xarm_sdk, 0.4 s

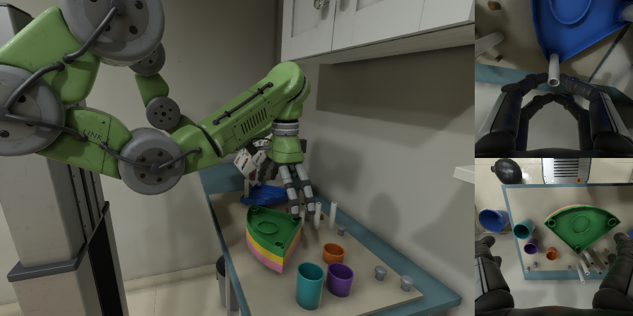R 383 -123 226, 1 0 -100, -1 100 0, 126, tips 18 -94 133, 18 95 134, -18 95 134, -18 -95 134. L 612 244 121, 30 5 -95, -17 99 -1, 13, tips 18 14 146, 18 -15 147, -18 -6 143, -18 6 143. Base. Camera 147 -586 478, 25 92 -29, 96 -26 0
right.set_servo_cartesian([383.0, -122.7, 226.2, 179.9, 0.6, -179.5])
right.set_gripper_position(850)
right.move_thumb(18.4, -93.6, 133.5)
right.move_index(18.4, 95.0, 133.7)
right.move_middle(-18.4, 95.0, 133.7)
right.move_ring(-18.4, -95.0, 133.7)
left.set_servo_cartesian([612.2, 243.6, 121.3, -179.6, 17.8, -170.1])
left.set_gripper_position(85)
left.move_thumb(17.9, 13.9, 146.0)
left.move_index(18.4, -14.7, 146.7)
left.move_middle(-18.4, -6.2, 143.4)
left.move_ring(-18.4, 6.1, 143.4)
base.move(0.0, 0.0, 0.0)

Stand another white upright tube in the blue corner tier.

right.set_servo_cartesian([464.0, -157.5, 223.0, 179.5, 5.7, -176.1])
right.move_thumb(18.4, -75.5, 145.9)
right.move_index(18.4, 76.2, 145.6)
right.move_middle(-18.4, 76.2, 145.6)
right.move_ring(-18.4, -75.8, 145.6)
left.set_servo_cartesian([612.7, 243.5, 120.3, -179.7, 17.7, -170.2])
left.set_gripper_position(144)
left.move_thumb(18.0, 19.2, 145.1)
left.move_index(18.4, -20.0, 145.9)
left.move_middle(-18.4, -12.3, 143.5)
left.move_ring(-18.4, 12.2, 143.5)
base.move(0.1, -0.1, 0.0)
